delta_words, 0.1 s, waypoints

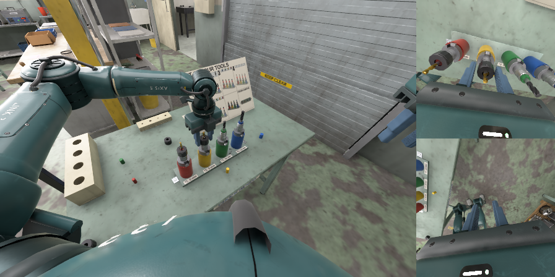R 391 214 209, 0 100 0, 95 -1 -32, 31. L -15 384 367, -1 100 0, 83 1 56, 42. Base. Head 12 46. Camera 1318, 0 72 70, 100 0 0

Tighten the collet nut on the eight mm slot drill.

R right 0 L ccw 40 B500500500 E495497
